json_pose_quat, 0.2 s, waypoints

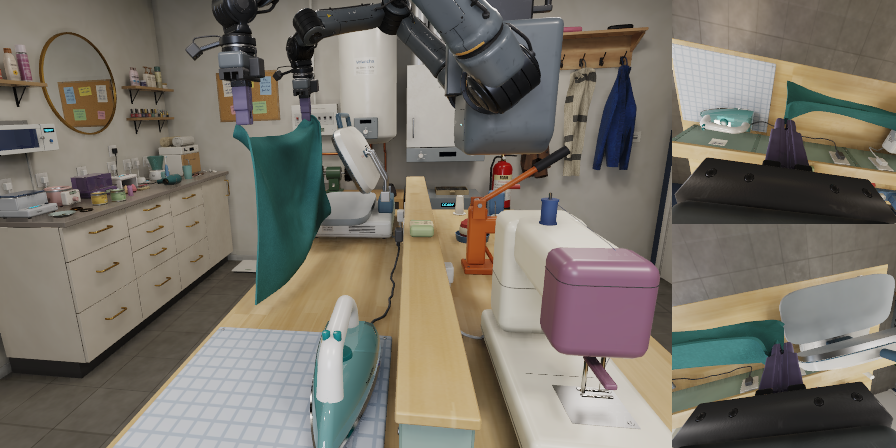R 542 -257 454, 0 -17 -98, 0 -98 17, 3. L 542 279 455, 0 0 -100, 0 -100 0, 2. Base. Camera 210 1111 452, 17 -95 -25, -99 -17 -3
{"right": {"position": [0.542, -0.257, 0.454], "rotation": [0.088, 0.996, 0.000, -0.001], "gripper": 0.003}, "left": {"position": [0.542, 0.279, 0.455], "rotation": [0.001, 1.000, -0.001, 0.000], "gripper": 0.002}, "base": [0.000, 0.000, 0.000]}

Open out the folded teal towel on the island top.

{"right": {"position": [0.542, -0.258, 0.455], "rotation": [0.089, 0.996, 0.001, -0.001], "gripper": 0.000}, "left": {"rotation": [0.000, 1.000, -0.001, 0.000], "gripper": 0.000}}
